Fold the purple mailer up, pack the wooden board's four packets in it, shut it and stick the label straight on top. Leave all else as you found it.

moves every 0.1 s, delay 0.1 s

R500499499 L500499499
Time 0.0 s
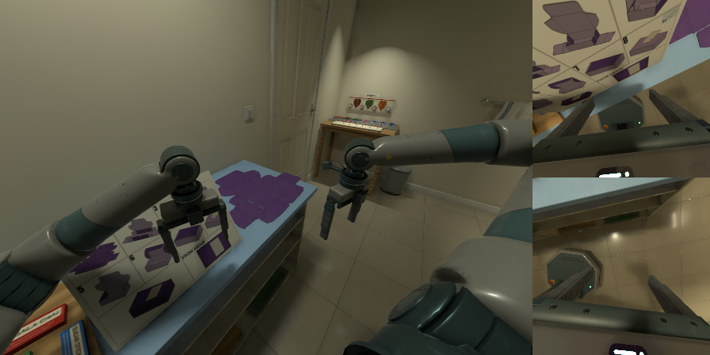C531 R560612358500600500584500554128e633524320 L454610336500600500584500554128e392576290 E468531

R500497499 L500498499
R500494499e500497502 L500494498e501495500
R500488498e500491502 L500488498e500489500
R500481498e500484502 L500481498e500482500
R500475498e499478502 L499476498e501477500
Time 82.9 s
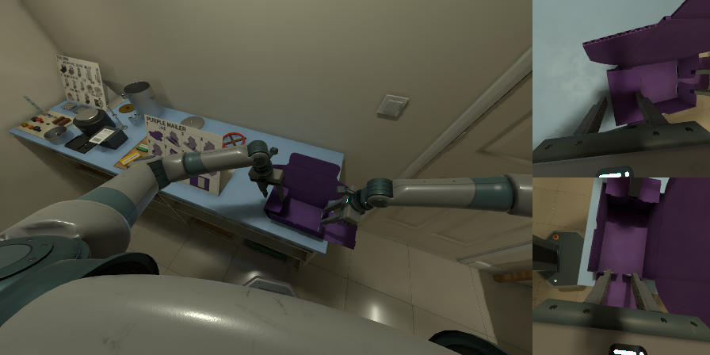C554 R561674328468594514538499593046e647566287 L509672350523597495590476464068e411609334 E512554

R500512496 L510501497496501491500e492503495
R499511495 L512503497496501489473
L510506497
R499511495498500499500 L507511499501500500496
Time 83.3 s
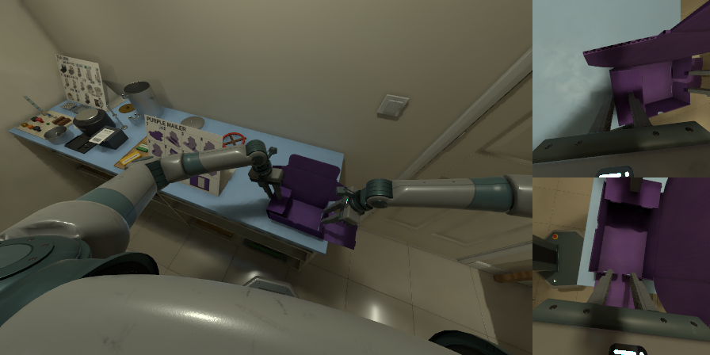C554 R561674328469594514538499593041e647566287 L511672349530595491588469464033e409609333 E512554

L503512499504500510500
L500513500507499516493
L498513501508499519500
L497513501508499519490
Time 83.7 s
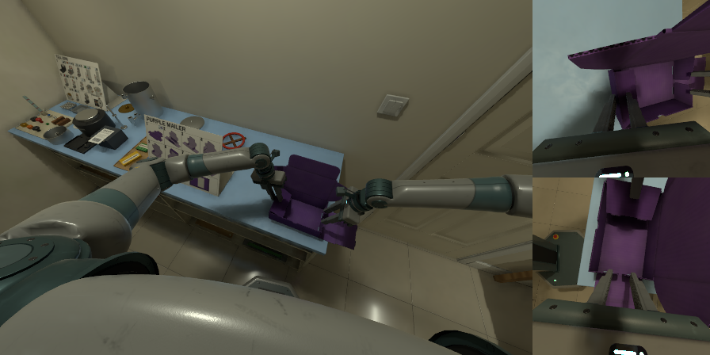C554 R561674328468594514538499593040e647566286 L512675349524597494590475463023e413610334 E512554

L496513502507500519500
L497512502505500515492
L496512502502500509492
L496511502500500504493
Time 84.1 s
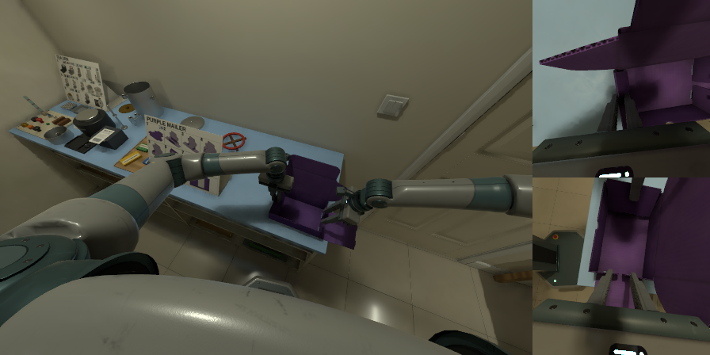C554 R561674328468594514538499593040e647566287 L511677350504600502593497462015e424609338 E512554

L496511502500500501493
L496510501500500501493
hold
hold
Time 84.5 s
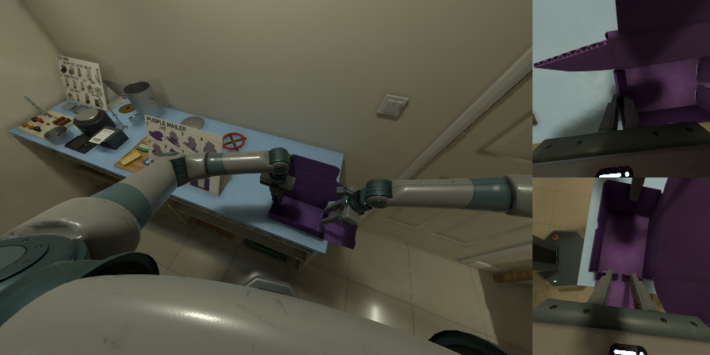C554 R561674328468594514538499593040e647566287 L511678350502600501593499462013e426609338 E512554

hold
L497509501
hold
hold
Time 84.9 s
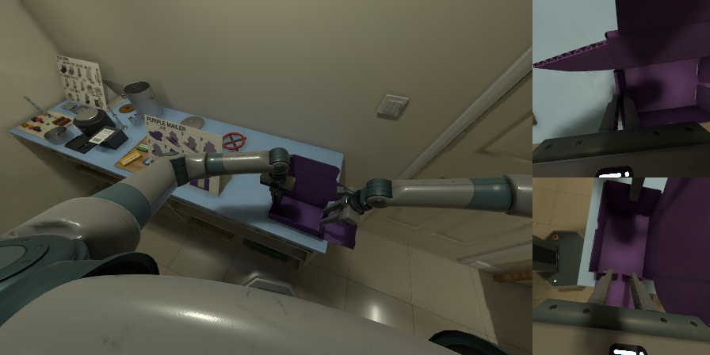C554 R561674328468594514538499593040e646566287 L511678350502600502593499462012e426609338 E512554

hold
hold
hold
hold
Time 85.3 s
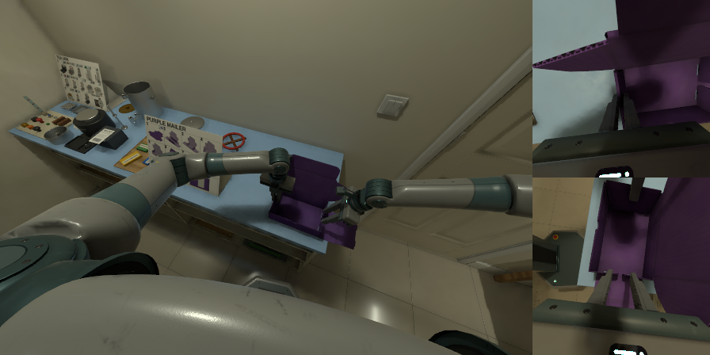C554 R561674328468594514538499593040e646566287 L511678350501600502593499462012e426609338 E512554

hold
hold
hold
hold
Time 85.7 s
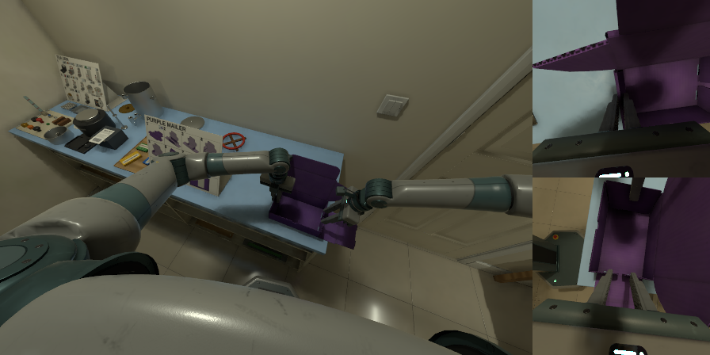C554 R561674328468594514538499593040e646566287 L511678350501600502593499462011e426609338 E512554

hold
hold
hold
hold
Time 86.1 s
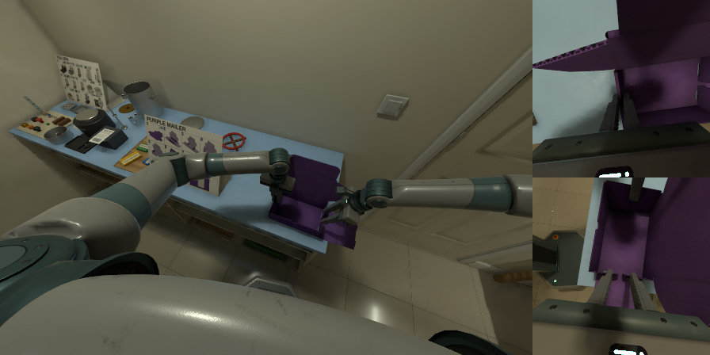C554 R561674328468594514538499593040e646566287 L511678350501600502593499462011e426609338 E512554

hold
hold
hold
hold
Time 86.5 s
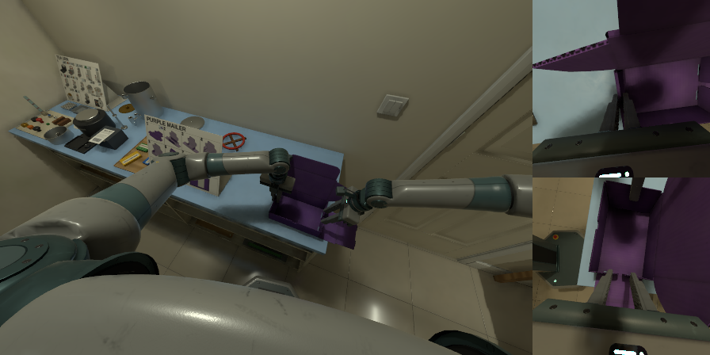C554 R561674328468594514538499593040e647566287 L511678350501600502593499462010e426609338 E512554

hold
hold
hold
hold
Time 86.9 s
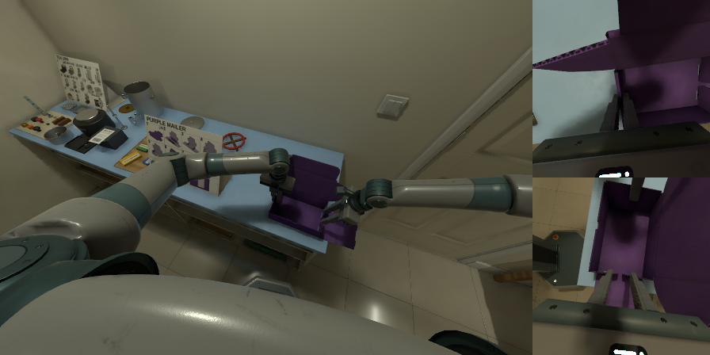C554 R561674328468594514538499593040e647566287 L511678350501600502593499462010e426609338 E512554

hold
hold
L498507501500499501495
hold
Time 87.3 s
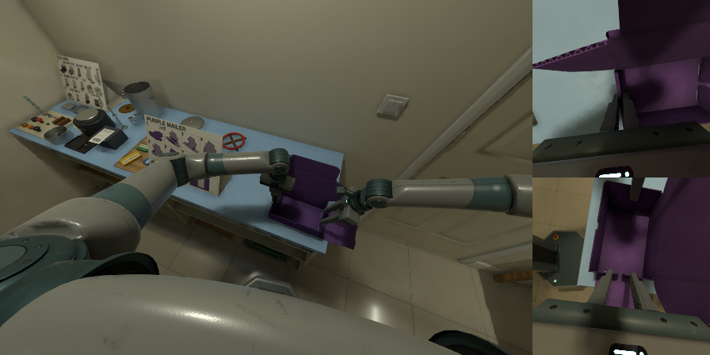C554 R561674328468594514538499593040e647566287 L511678350501600502593500462009e426609338 E512554

hold
hold
hold
hold
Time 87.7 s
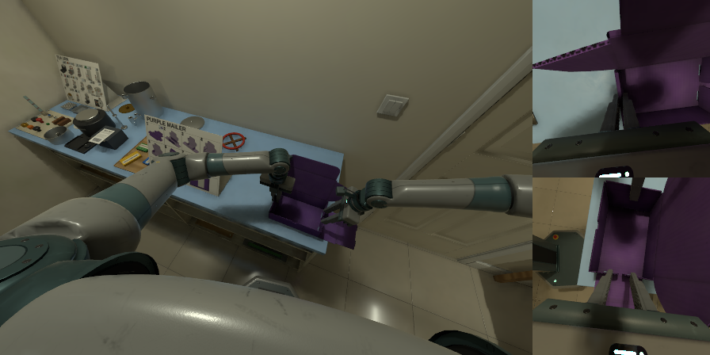C554 R561674328468594514538499593040e647566287 L511678350501600502593500462009e426609338 E512554

hold
hold
hold
L499506500500500500500
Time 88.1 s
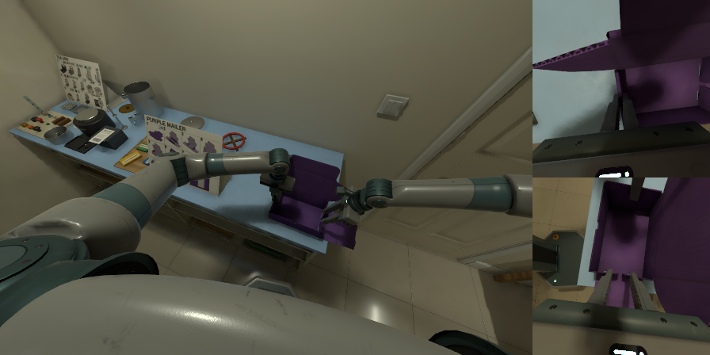C554 R561674328468594514538499593040e647566287 L511678350501600502593500462008e426609338 E512554

hold
hold
hold
hold
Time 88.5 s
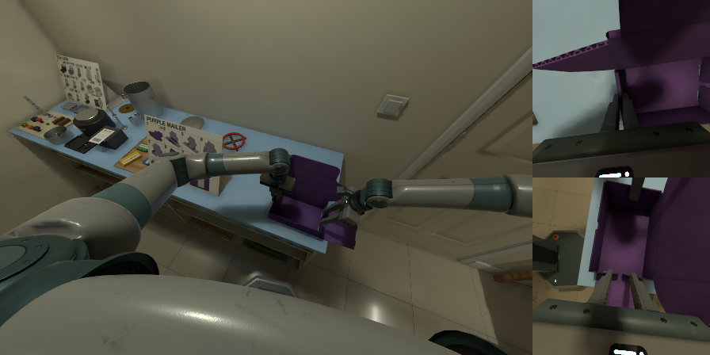C554 R561674328468594514538499593040e647566287 L511678350501600502593500462008e426609338 E512554

R500511496
R500512496
hold
hold
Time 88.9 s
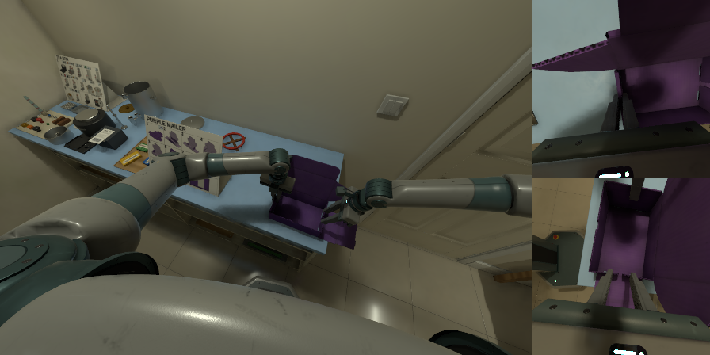C554 R561674328468594514538499593040e647566287 L511679350501600502593500462008e426609338 E512554

R500499496
R498485496
R490470498
R479460500500501500500e494479512
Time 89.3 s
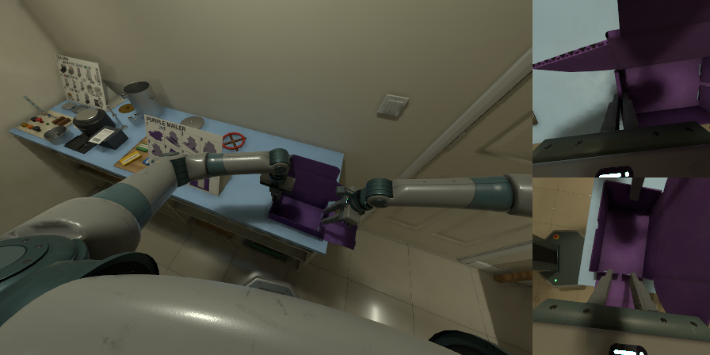C554 R561673327469594513538500593042e647565286 L511678350501600502593500462008e426609338 E512554

R465466506504508502497
R455480509508516506486
R448493511512524509500
R446497512515529512488
